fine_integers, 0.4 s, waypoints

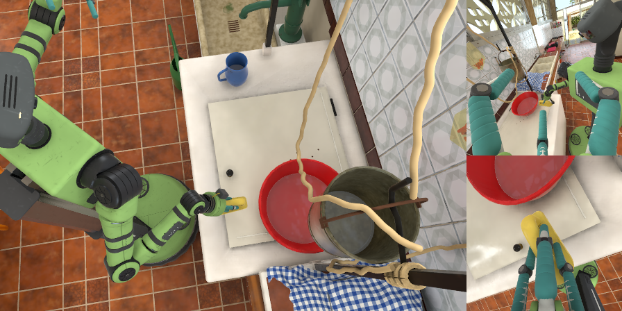R 247 -435 166, 38 -37 -85, -69 -72 0, 37. L 344 61 780, -49 -87 -7, -86 47 22, 102. Camera 100 -553 1379, 25 18 -95, 59 -81 0
24704,-43546,16564,26304,-10632,7518,3677,34433,6139,77964,9985,-13484,6345,10200

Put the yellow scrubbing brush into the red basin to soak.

34979,-56317,19645,26295,-10634,7535,6,34456,6149,77954,9984,-13484,6342,10200
